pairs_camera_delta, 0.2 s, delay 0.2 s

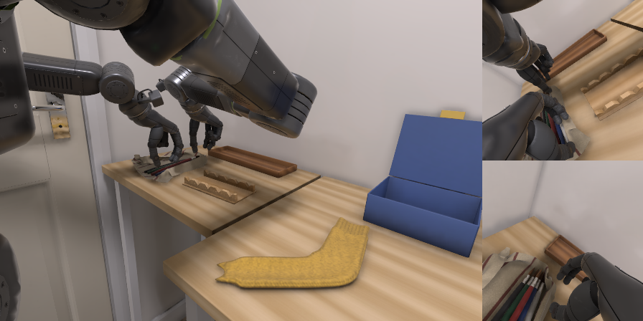R -121 -42 820, -14 92 38, 57 -23 79, 38, tips 15 21 124, 24 73 126, 7 73 125, -10 40 66, -21 39 59. L -198 -2 706, -3 95 30, -57 23 -79, 37, tips 14 -21 124, 24 -73 125, 7 -73 125, -10 -40 66, -21 -39 60. Base. Camera 273, 3 -95 -30

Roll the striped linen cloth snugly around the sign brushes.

R: position x=+3 y=+2 z=-2 rotation rx=-0.1 ry=-0.4 rz=-0.1 grip=+1 thumb thumb_x=+0 thumb_y=+0 thumb_z=+0 index index_x=+0 index_y=+0 index_z=+0 middle middle_x=+0 middle_y=+0 middle_z=+0 ring ring_x=+0 ring_y=+0 ring_z=+0 little little_x=+0 little_y=-1 little_z=+0 | L: position x=+3 y=+3 z=-3 rotation rx=-0.2 ry=+0.0 rz=+0.0 grip=+1 thumb thumb_x=+0 thumb_y=+0 thumb_z=+0 index index_x=+0 index_y=+0 index_z=+0 middle middle_x=+0 middle_y=+0 middle_z=+0 little little_x=+1 little_y=+0 little_z=-1 | base forward=+0 left=+0 turn_left=+0.0
